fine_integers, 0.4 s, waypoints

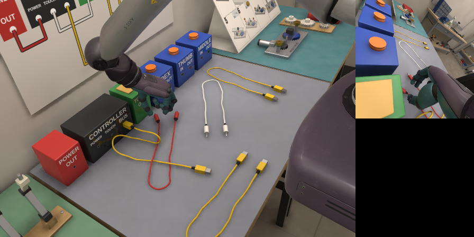R 577 -3 852, 4 1 -100, -53 -85 -3, 25, tips 15 26 125, 24 67 125, 6 66 125, -10 41 66, -21 39 59. Base. Camera 43 451 1394, 55 -54 -64, -75 -66 -8
57707,-258,85180,-30001,8672,-539,2518,1487,2643,12455,2404,6682,12507,625,6639,12517,-965,4066,6571,-2122,3861,5920,0,0,0

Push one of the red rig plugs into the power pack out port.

58616,-480,83667,-30126,8256,-525,2536,1483,2707,12464,2403,6689,12506,623,6646,12514,-971,4084,6504,-2097,3865,5923,-4,0,2
